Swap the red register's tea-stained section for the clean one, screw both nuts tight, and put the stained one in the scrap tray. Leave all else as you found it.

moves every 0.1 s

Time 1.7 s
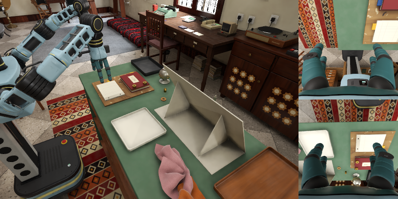C539 R439599429500600500451500587112t519434631i519566631m481566631r481434631e401579376 L401599517500600500549500413112t519566631i519434631m481434631r481566631e336579526

R501501501 L502501502
R501499501 L502499502
R501495501e498493495 L502495501e496491503
R501488502e498486495 L501488501e495484503
R501480502e498479495 L501480501e495477503
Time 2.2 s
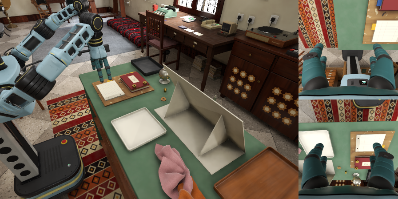C539 R439597429500600500451500587112t519434631i519566631m481566631r481434631e401578376 L401597517500600500549500413112t519566631i519434631m481434631r481566631e336578526

R501473502e498473497 L501473502e496472501
R501469501e497471497 L502470502e497469499
R501470501e497471496 L502471501e497469500
R501472501e498472495 L502472501e496470501
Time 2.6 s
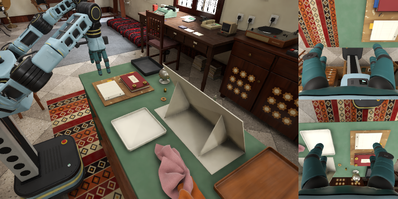C539 R439588429500600500451500587112t519434631i519566631m481566631r481434631e401570376 L401588517500600500549500413112t519566631i519434631m481434631r481566631e336569525

R501473502e498472495 L502473502e496470502
R501475502e498472495 L502474502e496470503
R501476502e498473494 L502475502e495471504
R501475502e498473494 L502474502e495470504
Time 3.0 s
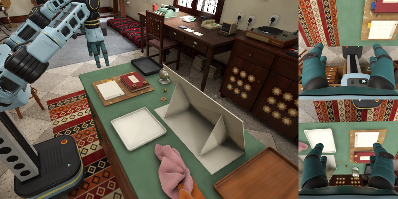C539 R439579429500600500451500587112t519434631i519566631m481566631r481434631e401561377 L401579517500600500549500413112t519566631i519434631m481434631r481566631e336561525

R501474502e498472494 L502474502e495470504
R502474502e498472494 L502474501e495470504
R502475502e498472494 L502475501e495470504
R501474501e498472494 L502474502e495470503
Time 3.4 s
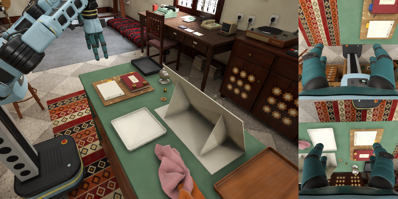C539 R439571429500600500451500587112t519434631i519566631m481566631r481434631e401553377 L401571517500600500549500413112t519566631i519434631m481434631r481566631e336552525

R501475501e498473494 L503475502e495471504
R501474501e498472494 L503474502e495470504
R501473502e498471494 L502473502e495469504
R501475502e498472493 L502475502e495469506
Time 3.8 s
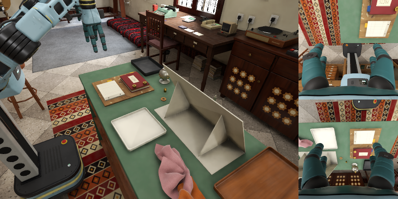C539 R439562429500600500451500587112t519434631i519566631m481566631r481434631e401544377 L401562517500600500549500413112t519566631i519434631m481434631r481566631e336544525

R501479502e499474491 L502479502e493471509
R501487502e499481491 L502487502e494479509
hold
L502498501
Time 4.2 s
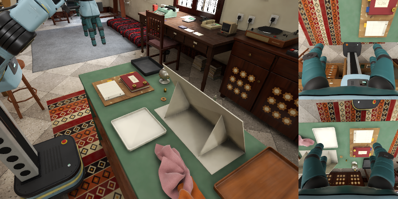C539 R439557429500600500451500587112t519434631i519566631m481566631r481434631e401537376 L401557517500600500549500413112t519566631i519434631m481434631r481566631e336537526

R502499501
hold
hold
hold
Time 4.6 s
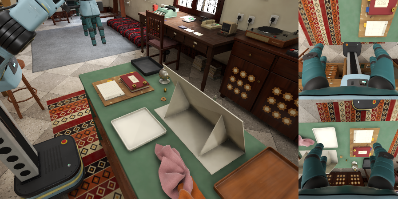C539 R439556429500600500451500587112t519434631i519566631m481566631r481434631e401537376 L401556517500600500549500413112t519566631i519434631m481434631r481566631e336537526

hold
B500504500
B501515500
B503529500
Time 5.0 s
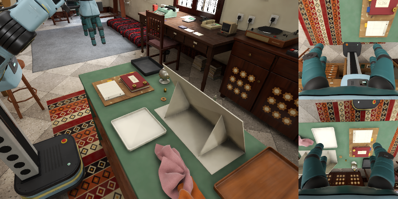C539 R438557431500600501451499587112t519434631i519566631m481566631r481434631e400537378 L400556519500600501549501413112t519566631i519434631m481434631r481566631e335537529

B504543501
B504552501
B505556501
B505555500
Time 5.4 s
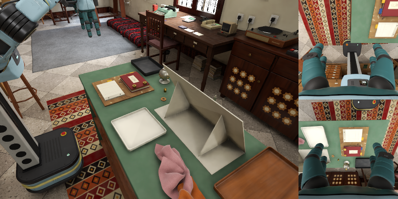C539 R427556454500600500451500587112t519434631i519566631m481566631r481434631e392537398 L389557543500600500550500413112t519566631i519434631m481434631r481566631e326537548

B504549500
B503539500
B502525501
B501510500
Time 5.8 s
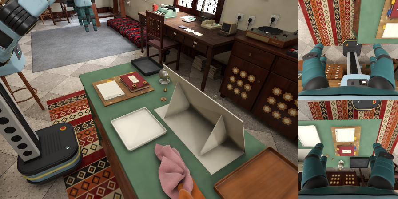C539 R421556468500600499450501587112t519434631i519566631m481566631r481434631e384537414 L382556557500600500550499413112t519566631i519434631m481434631r481566631e319537564

B500503496
B500506490
B500511483
B500516476
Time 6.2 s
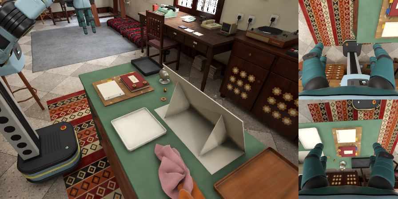C539 R420556464500600500454500589112t519434631i519566631m481566631r481434631e381537413 L385556553500600500546500411112t519566631i519434631m481434631r481566631e320537565

B501521470
B501526463
B501530457
B501533451
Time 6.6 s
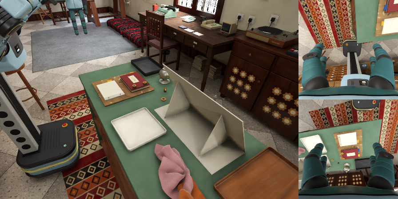C539 R413556459500600500465500594112t519434631i519566631m481566631r481434631e369537413 L389556552500600500536500407112t519566631i519434631m481434631r481566631e325537571

B502537446
B502541441
B503544437
R502501503 B503546432
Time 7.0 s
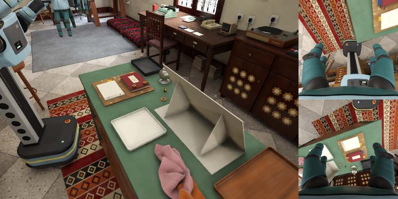C539 R400556453500600500482500598112t519434631i519566631m481566631r481434631e351537415 L394556549500600500518500402112t519566631i519434631m481434631r481566631e334537578

B503549428
B503552425
B504554422
B505555419
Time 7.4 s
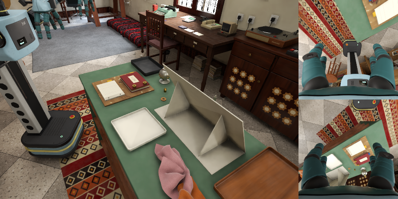C539 R385557447500600500505500600112t519434631i519566631m481566631r481434631e327537422 L400556542500600500495500400112t519566631i519434631m481434631r481566631e348537585

B505556417
B505557416
B504558416
B504558416
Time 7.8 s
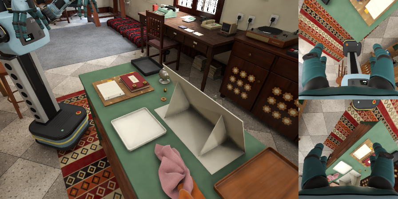C539 R365556447500600500531500595112t519434631i519566631m481566631r481434631e303537436 L404556535500600500469500405112t519566631i519434631m481434631r481566631e365537591

B504557417
B505556417
B504555419
B504554421
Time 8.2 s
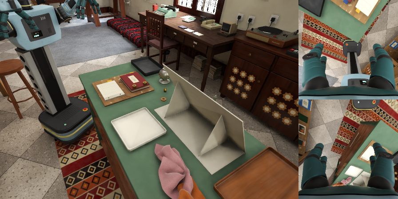C539 R348556450500600500553500585112t519434631i519566631m481566631r481434631e284537456 L408556525500600500447500415112t519566631i519434631m481434631r481566631e382537589

B504553424
B504551426
B503548430
B502544434
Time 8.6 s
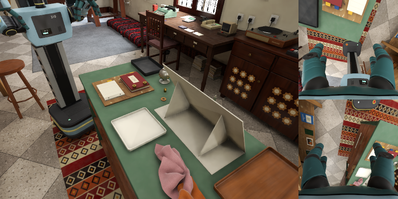C539 R332556457500600500571500571112t519434631i519566631m481566631r481434631e270537477 L407556517500600500430500429112t519566631i519434631m481434631r481566631e397536585

B502541439
B502538444
B502535450
B501531455
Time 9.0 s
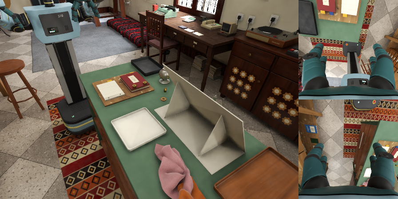C539 R323556464500600500581500558112t519434631i519566631m481566631r481434631e264537494 L407556511500600500419500442112t519566631i519434631m481434631r481566631e408536579

B501527461
B501523467
B500518473
B500513480
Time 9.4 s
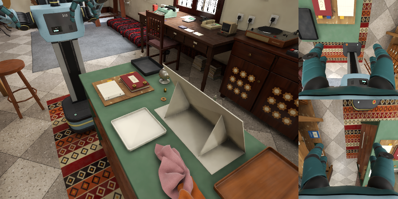C539 R317556469500600500586500550112t519434631i519566631m481566631r481434631e261537506 L405556507500600500414500450112t519566631i519434631m481434631r481566631e414536575

B500509487
B500505494
B500504498
B500508500
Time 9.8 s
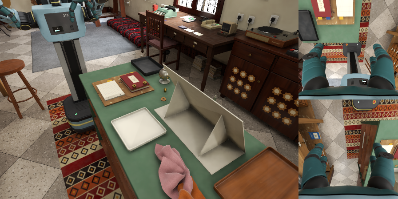C539 R317556470500600500587500549112t519434631i519566631m481566631r481434631e262537509 L405556507500600500413500451112t519566631i519434631m481434631r481566631e416536574

B500515500
B500523500
B500531500
B500539500
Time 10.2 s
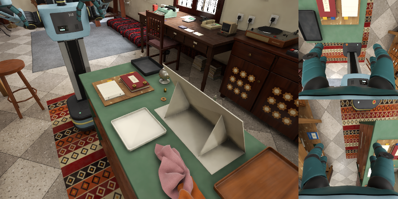C539 R327556475500600500587500549112t519434631i519566631m481566631r481434631e270537513 L415556512500600500413500451112t519566631i519434631m481434631r481566631e424536579

B500545500
B500550500
B500555500
B500560500
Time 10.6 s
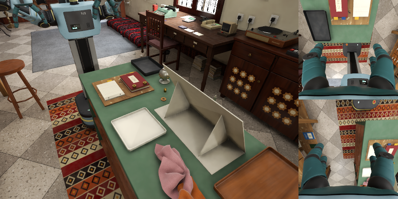C539 R346556486500600500587500549112t519434631i519566631m481566631r481434631e289537524 L435556523500600500413500451112t519566631i519434631m481434631r481566631e443536590

B500564500
B500567500
B500569500
B500571500
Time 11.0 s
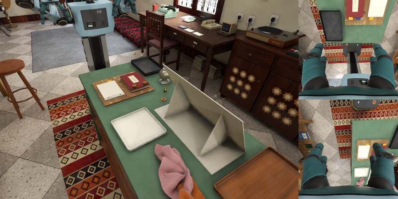C539 R372556501500600500587500549112t519434631i519566631m481566631r481434631e314537538 L461556538500600500413500451112t519566631i519434631m481434631r481566631e468536604

B500572500
B500571499
B500570499
B500568500
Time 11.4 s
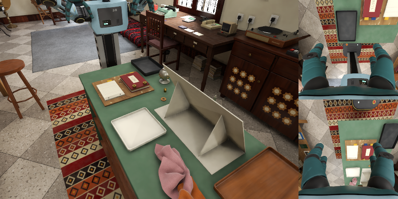C539 R399556516500600500587500549112t519434631i519566631m481566631r481434631e341537553 L488556553500600500413500451112t519566631i519434631m481434631r481566631e495536618

B500566500
B500562500
B500558500
B500553500
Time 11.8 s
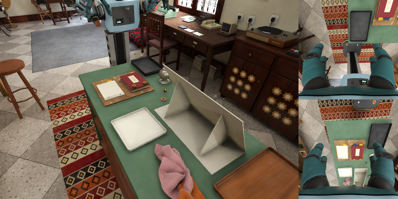C539 R423556529500600500587500549112t519434631i519566631m481566631r481434631e365537567 L512556566500600500413500451112t519566631i519434631m481434631r481566631e519536632

B500547500
B500541500
B500535500
B500528500
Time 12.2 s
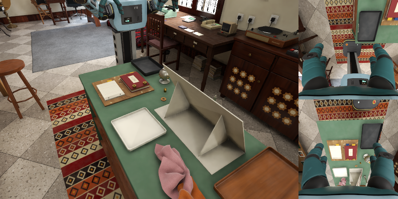C539 R438556537500600500587500549112t519434631i519566631m481566631r481434631e381537576 L527556574500600500413500451112t519566631i519434631m481434631r481566631e535536641

B500520500
B500512500
hold
B500503496
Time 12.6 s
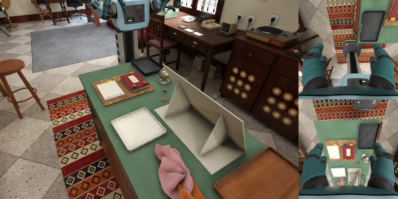C539 R442556539500600500587500548112t519434631i519566631m481566631r481434631e386537578 L531556576500600500413500451112t519566631i519434631m481434631r481566631e541536644

B500506490
B500511483
B500516477
B501521470
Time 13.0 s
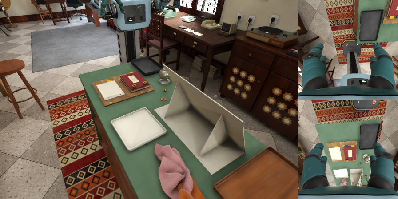C539 R438556542500600500590500543112t519434631i519566631m481566631r481434631e386537584 L529556574500600500410500456112t519566631i519434631m481434631r481566631e543536641

B501525464
B501529458
B501532452
B502536446
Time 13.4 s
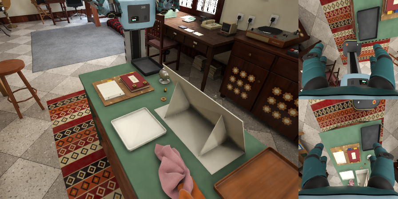C539 R432556550500600500595500531112t519434631i519566631m481566631r481434631e386537597 L526556570500600500405500469112t519566631i519434631m481434631r481566631e549536635

B502540441
B503543436
B503546432
B503549428
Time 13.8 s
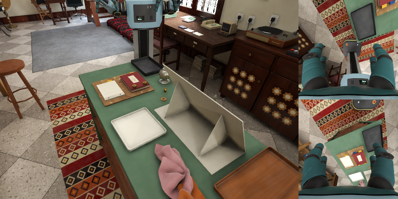C539 R425556564500600500599500511112t519434631i519566631m481566631r481434631e389537618 L521556564500600500401500488112t519566631i519434631m481434631r481566631e556536624

B503551425
B504553422
B504555419
B504556418
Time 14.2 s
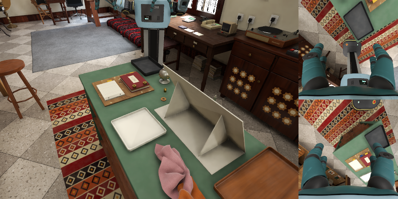C539 R421556581500600500599500487112t519434631i519566631m481566631r481434631e398537642 L514556559500600500401500512112t519566631i519434631m481434631r481566631e562536609

B504556417
B505556416
B505557416
B504557416
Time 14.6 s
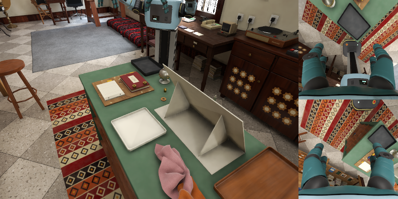C539 R422556601500600500593500463112t519434631i519566631m481566631r481434631e414537665 L506556555500600500407500537112t519566631i519434631m481434631r481566631e564536591

B504556417
B504554419
B504553422
B504551424
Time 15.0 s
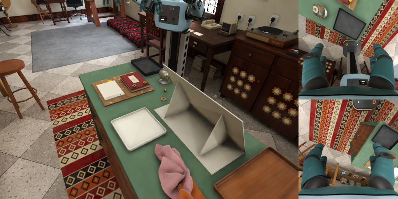C539 R425556618500600500581500441112t519434631i519566631m481566631r481434631e434538682 L496556553500600500419500559112t519566631i519434631m481434631r481566631e560537575

B503549427
B503547431
B502544436
B502541440
